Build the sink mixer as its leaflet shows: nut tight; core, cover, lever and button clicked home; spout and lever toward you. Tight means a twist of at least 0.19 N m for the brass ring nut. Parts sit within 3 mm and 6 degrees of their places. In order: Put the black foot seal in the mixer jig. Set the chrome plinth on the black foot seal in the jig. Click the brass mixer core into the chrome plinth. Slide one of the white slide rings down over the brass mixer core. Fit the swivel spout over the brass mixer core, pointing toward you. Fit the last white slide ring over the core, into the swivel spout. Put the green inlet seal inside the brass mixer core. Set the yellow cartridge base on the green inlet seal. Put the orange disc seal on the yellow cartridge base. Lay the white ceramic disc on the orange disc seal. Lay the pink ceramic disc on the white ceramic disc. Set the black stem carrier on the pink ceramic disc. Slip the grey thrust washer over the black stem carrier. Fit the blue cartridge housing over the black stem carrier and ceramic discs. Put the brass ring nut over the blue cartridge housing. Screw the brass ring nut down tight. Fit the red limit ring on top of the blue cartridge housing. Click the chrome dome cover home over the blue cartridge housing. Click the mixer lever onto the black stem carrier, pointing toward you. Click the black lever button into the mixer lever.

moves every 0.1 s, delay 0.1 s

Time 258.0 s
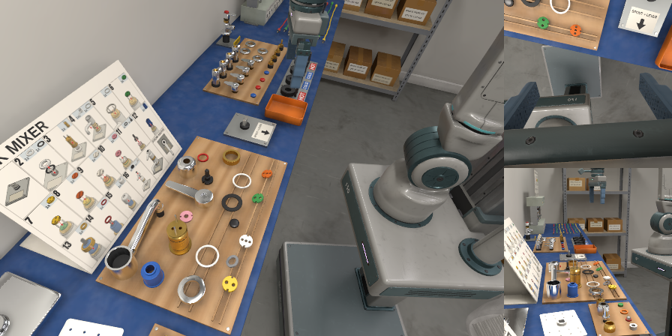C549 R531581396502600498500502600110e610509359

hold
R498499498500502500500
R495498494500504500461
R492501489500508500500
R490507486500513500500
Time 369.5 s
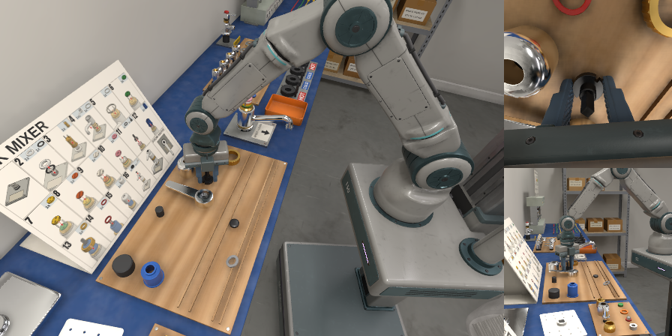C549 R485661377499600498598501520032e543538365

R502471504500499500500
R505462511
R510461524500497500500
R514466534500496500500
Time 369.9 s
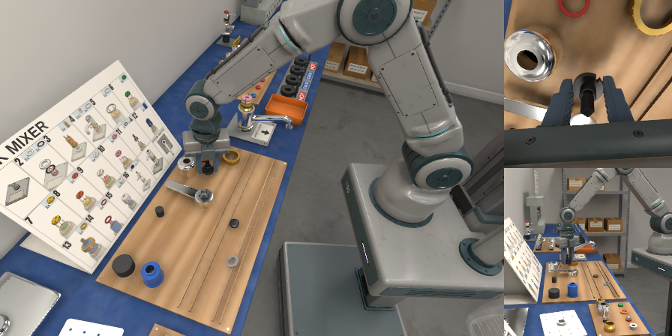C549 R486649379499600498598502521032e549532365

R516471540499495500500
R516473542500495499500
R517476544500495499500
R517479545500494500500
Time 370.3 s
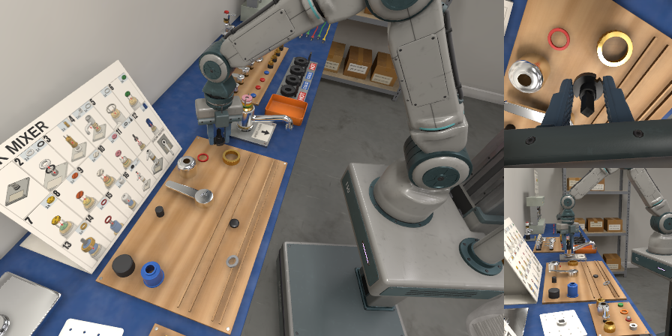C549 R493636395499600497596502528032e558526372

R518481547500494500500
R518483547500494500500
R518485547500494500500
R519487548500494500500
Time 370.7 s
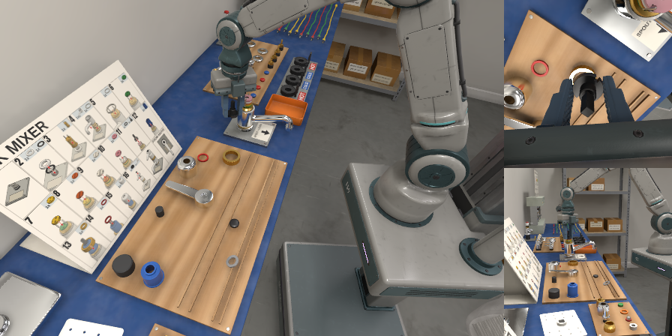C549 R501627415499600497593502537032e565523378

R518491546500495500500
R515496540501496500500
R510503528501497499500
R506509516500498499500
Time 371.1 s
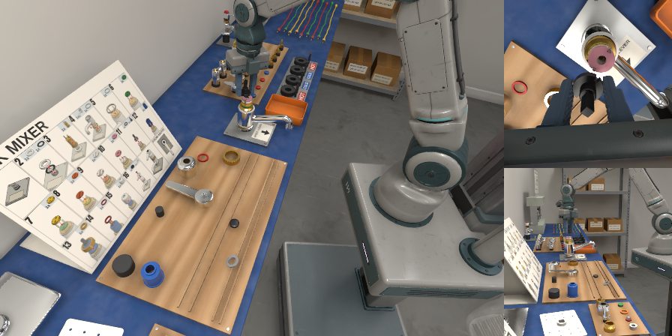C549 R509623434499600497590502544032e568524386

R503510506500499500500
R501508502
hold
hold
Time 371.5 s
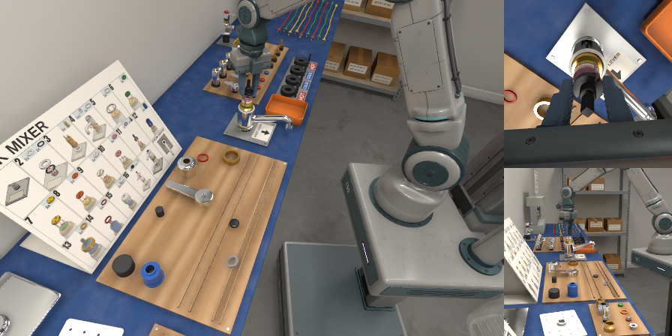C549 R510627439500600497589502545032e567526388

R500500499
R500500499
hold
hold
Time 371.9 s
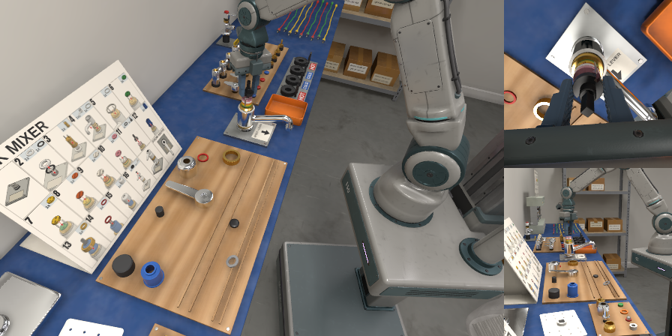C549 R510627438500600497589502545032e567526388

R500501500
R500503500500500501500
R500505500
R500505500
R499505500
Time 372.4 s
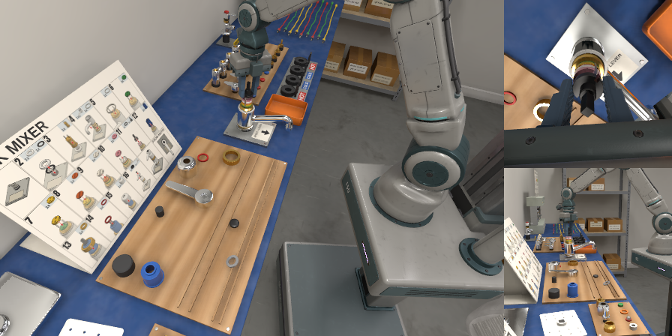C549 R510629439499600497589502545032e567526389

R499505500
R500504500
hold
hold
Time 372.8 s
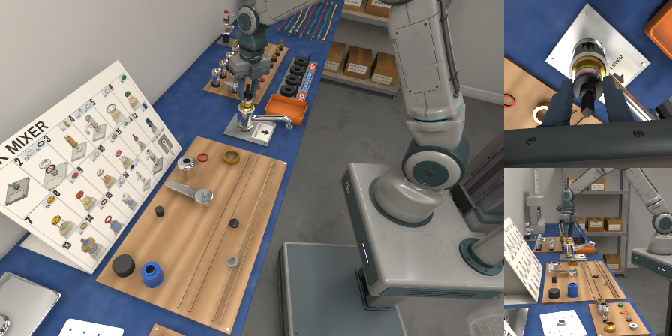C549 R510631439499600497589502545032e566526389

hold
R500500500500500500514
R500500500500500500509
hold
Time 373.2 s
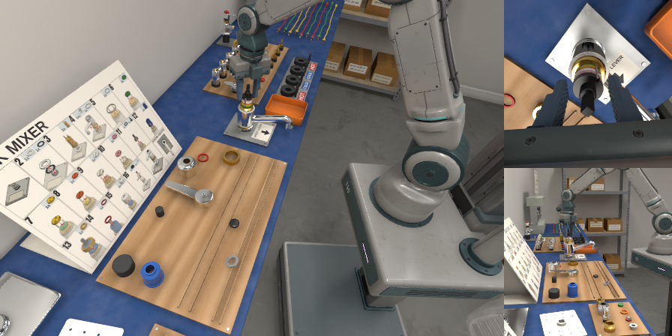C549 R510631439499600497589502545046e566526389

hold
R500499500
R500491500
R500481499
R501469495
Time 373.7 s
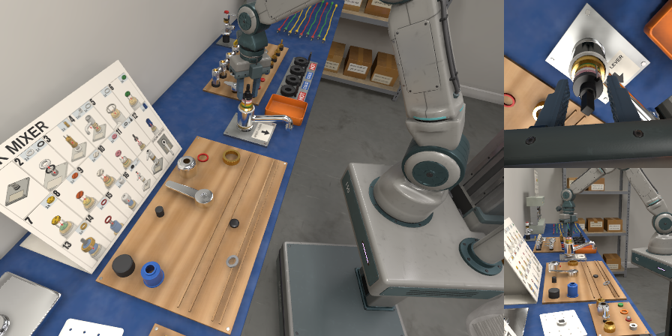C549 R510629439499600497589502545041e567526389

R500461488501500500504
R500467472501499499500
R500480457501498498500
R500492449501498498500
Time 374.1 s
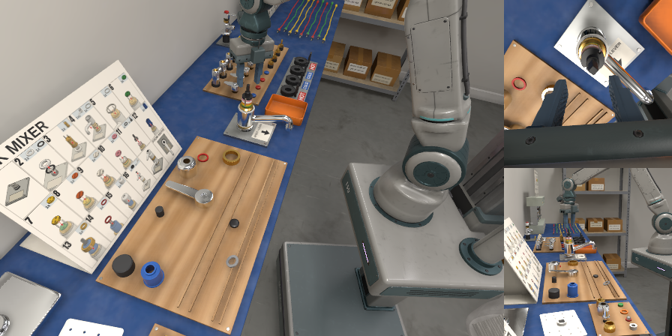C549 R510614430499600498589501546045e573519380

R500498447501498498500
R500503447500498498500
R499507447500498498500
R499509447501497497500
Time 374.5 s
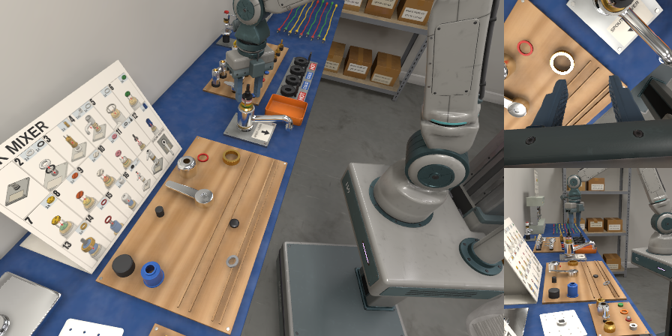C549 R509614410502600499587499549045e577517372

R499511447
R498512447501498498500
R499513449501498498500
R499514449501497498500e495502491
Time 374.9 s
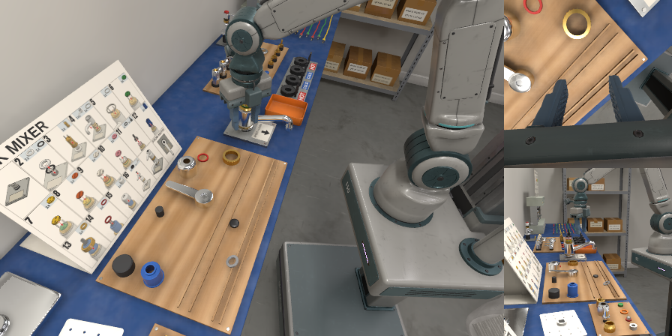C549 R508618387505600501586495551045e577516365

R499515449501497498500
R499516450500498498500
R499517448500498498500
R500519449501498498500
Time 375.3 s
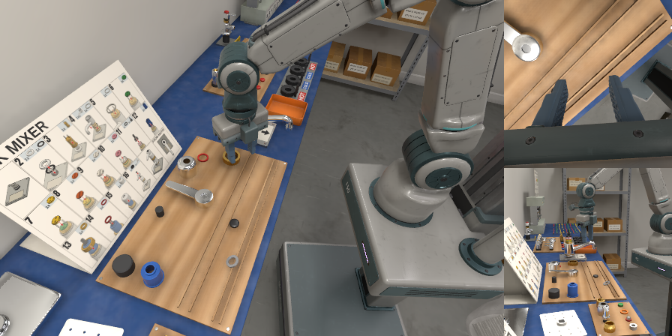C549 R507624365508600503583492554045e573517361

R500520451501498499500
R500521451501498499500
R500521452501498498500
R499523452501498498500
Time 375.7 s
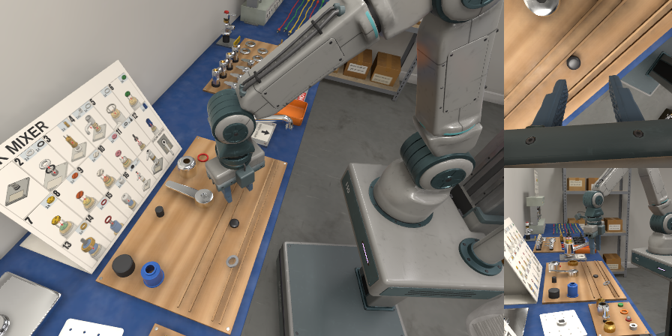C549 R507633344510599505582488557045e566520353

R498526454501498499500
R499528459500498499500
R500529466500498499500
R500525478
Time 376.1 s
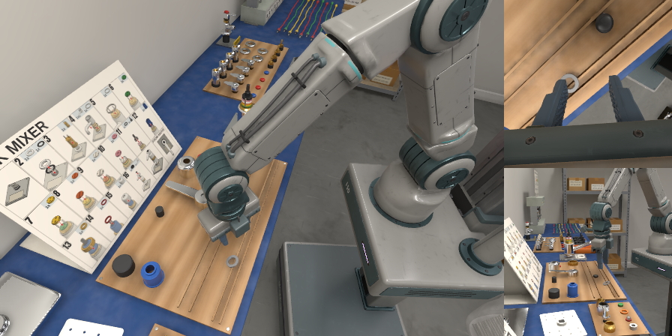C549 R506644324513599507579485559045e557527344

R500519489
R500513497500500500500
R500509500
hold
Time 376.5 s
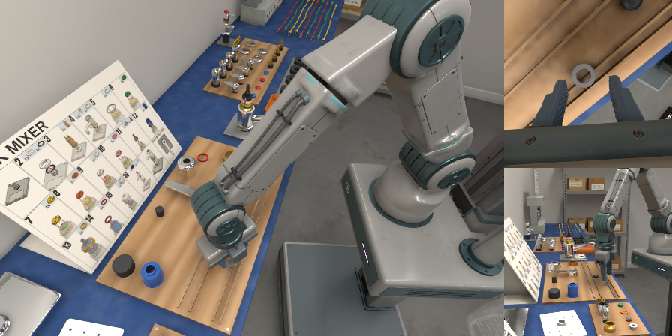C549 R506653318514599508579485560045e551532339

R500501500
hold
hold
R499505500
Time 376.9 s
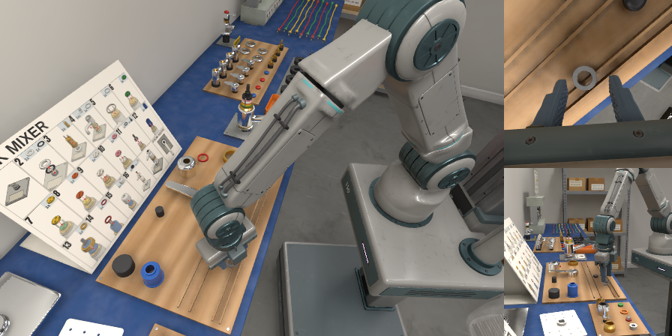C549 R506654318514599508579485560045e551533339

R499510500499500500500
R499512500
R500510501
R501507501
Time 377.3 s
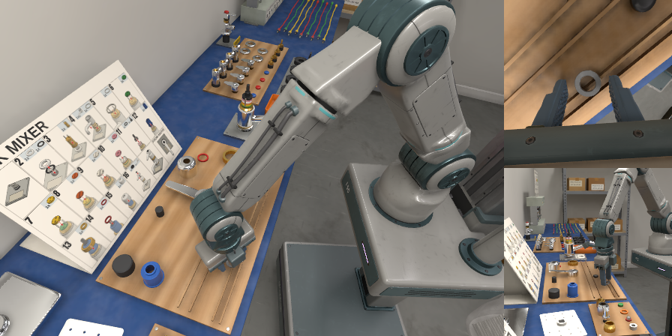C549 R505658318514599507579485560045e549535339

R500504500
R500502500
hold
hold
R500501500500500500480
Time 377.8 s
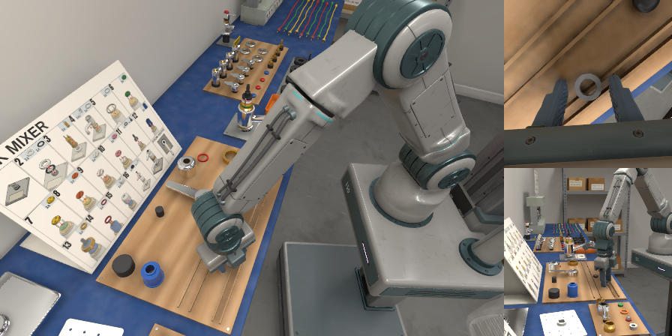C549 R506659318513599507579485560045e548536338

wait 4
R500500500500500500494
hold
hold
R500491501
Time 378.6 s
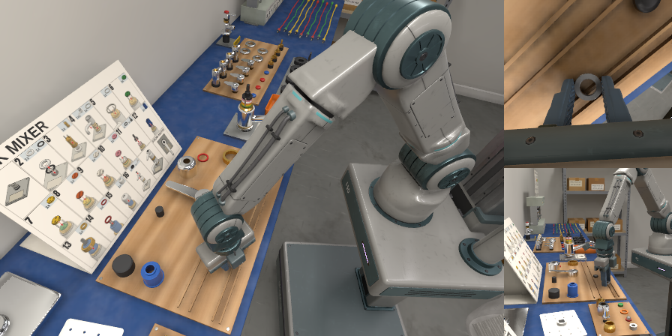C549 R505659318513599507579485560029e548536338

R500481504
R501472515500500502500
R501468527501500502500
R500467539501500503500
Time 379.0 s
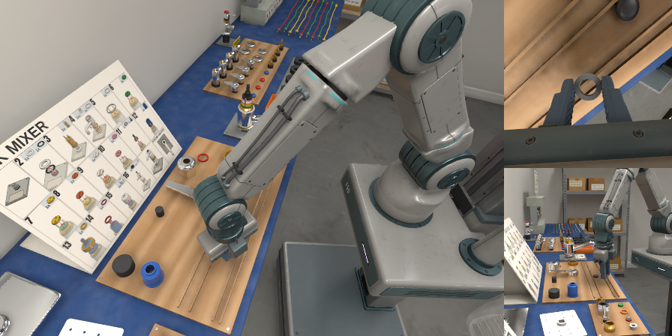C549 R506651322512599507579487560029e552531341

R501469546502500504500
R501472550502500504500
R500475551502500504500
R500478552501500504500
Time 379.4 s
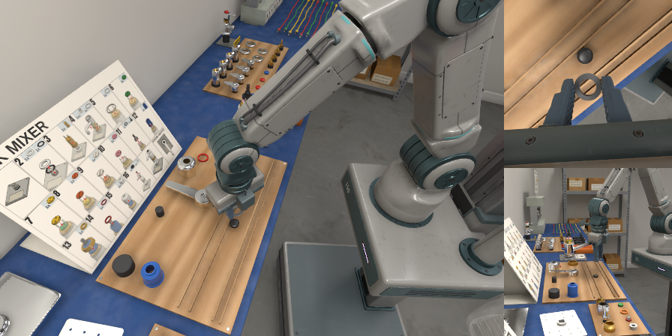C549 R506638342506599509580490560029e564522349

R501479552501500505500
R502479552502500505500
R502481552502500505500
R501483553502499504500
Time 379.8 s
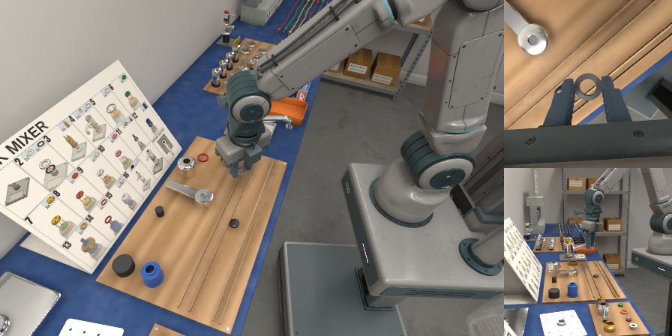C549 R507629365499599511580494560029e574517357

R501484554502499504500
R500484554502500505500
R501484554502500505500
R500485554502500505500
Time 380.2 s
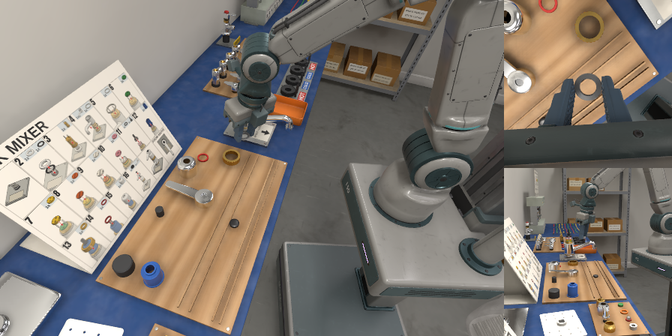C549 R508622388492599513580498560029e581514362

R500486554502500505500
R501488555501500505500
R501490556501500505500
R500492556502500505500
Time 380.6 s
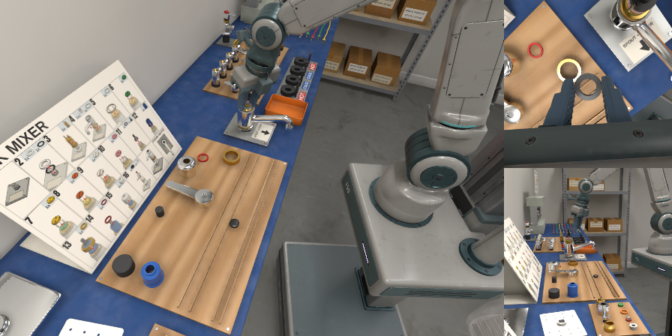C549 R509616412485598515580503560029e584513367

R500495555502500505500e498504519
R500502551502500505500e495505522
R501510545502500505500
R500516527
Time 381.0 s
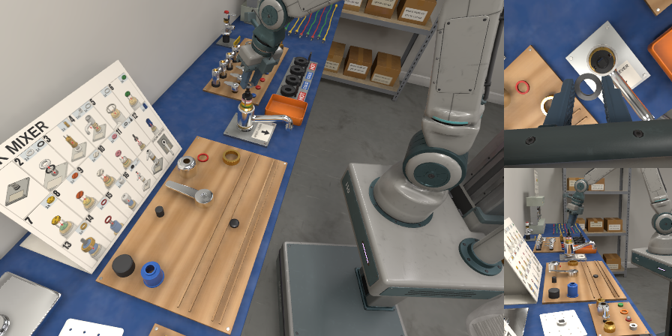C549 R510617437477596518579508561029e582516377

R500520509
R500517500
R500511499
hold
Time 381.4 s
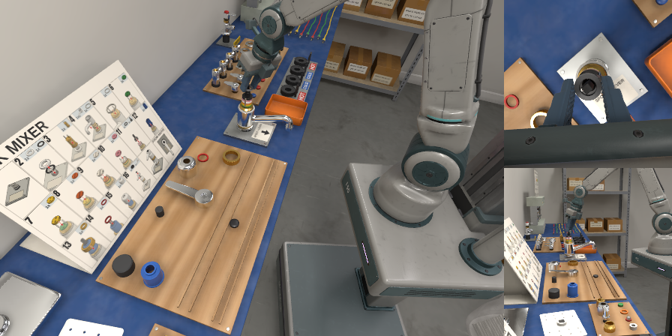C549 R510623439476595519579508561029e579517380

hold
R500500500
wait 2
R500502500499500499500
R500504500498500498500
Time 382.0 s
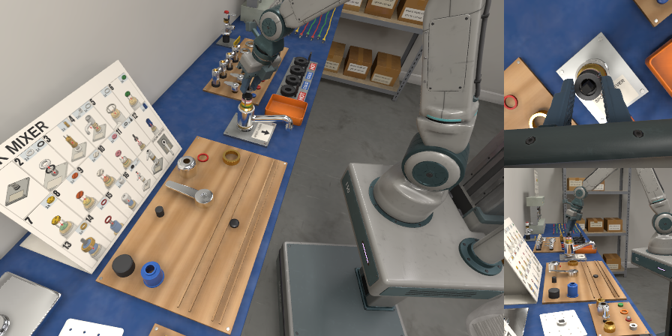C549 R510624439476595519579508561029e579518380

R500505501498500498500
R500504500
R500505500
R500505500
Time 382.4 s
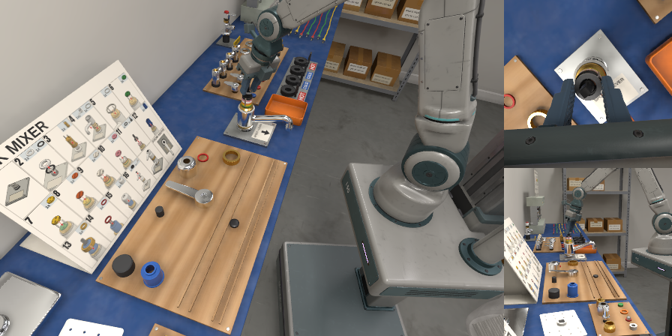C549 R510626439478596516579508561029e577519382

R500506500
R500506499
R500505499
R500504500
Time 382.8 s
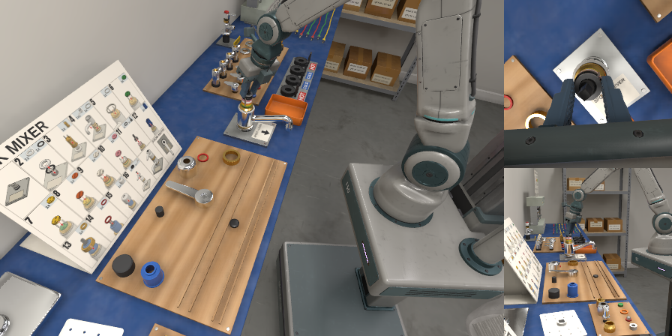C549 R510628439478596516579507561029e576519382

hold
hold
R500500500
hold
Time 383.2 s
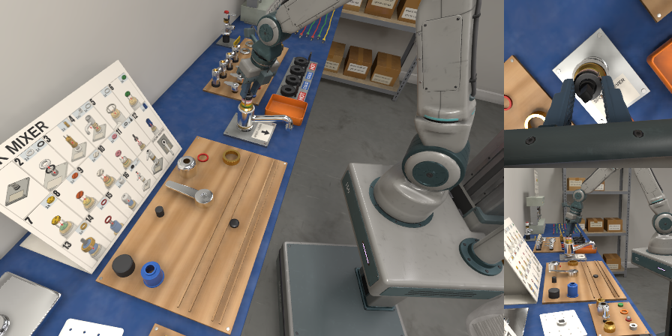C549 R510629439478596517579507561029e576519382

hold
hold
R500500500
hold
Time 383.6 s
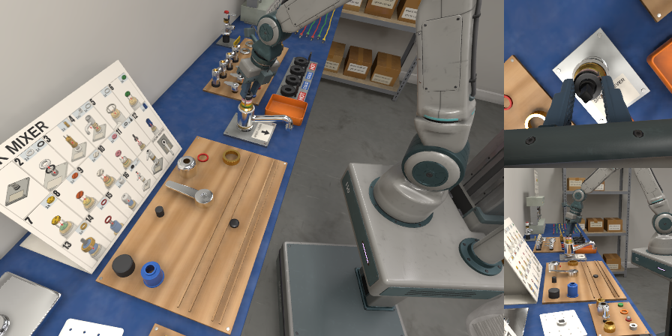C549 R510628439478596516579507561029e576519382

hold
hold
R500500500500500500514
R500500500500500500509
R500498500
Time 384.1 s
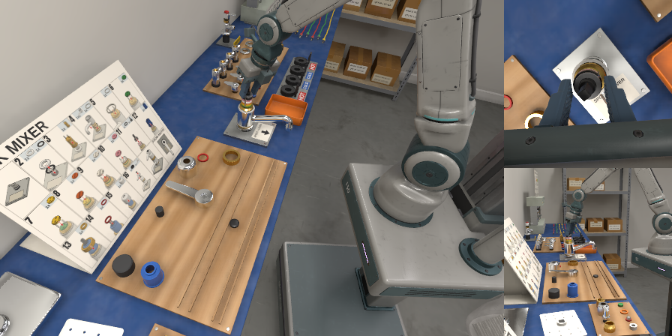C549 R510628439478596516579507561043e576519382

R500492500
R499483500
R499469497
R497462490500502499516
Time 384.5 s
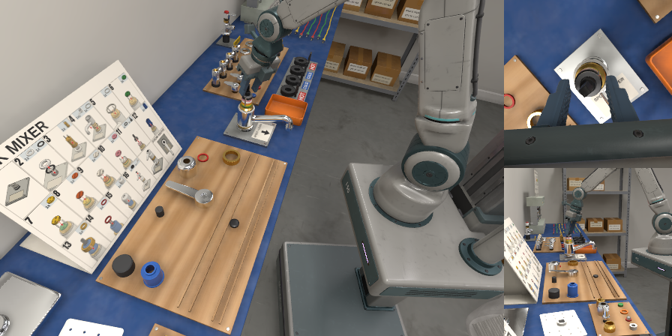C549 R510625439478596516579508561038e578518381

R491471473499505499500
R485486458498508498500
R483496450498510497500
R483500448498511497500
